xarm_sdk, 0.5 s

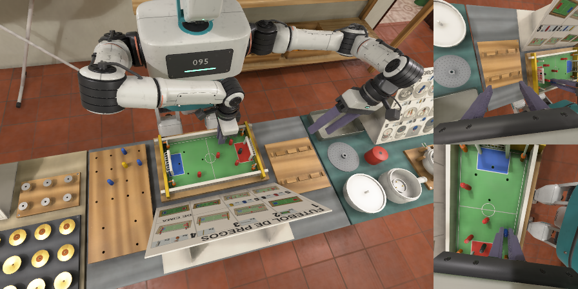R 305 49 29, 0 0 -100, -100 0 0, 12. L 390 363 139, 0 -34 -94, 0 -94 34, 76. Base. Camera 672 -116 747, -43 18 -89, 23 97 8
right.set_servo_cartesian([304.6, 48.7, 29.4, 179.9, 0.1, -90.0])
right.set_gripper_position(81)
left.set_servo_cartesian([390.3, 363.4, 138.8, 160.3, -0.2, 0.2])
left.set_gripper_position(507)
base.move(0.0, 0.0, 0.0)

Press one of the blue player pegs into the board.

right.set_servo_cartesian([304.0, 47.9, 23.0, 180.0, 0.0, -90.1])
right.set_gripper_position(2)
left.set_servo_cartesian([390.4, 363.3, 138.7, 160.3, -0.2, 0.2])
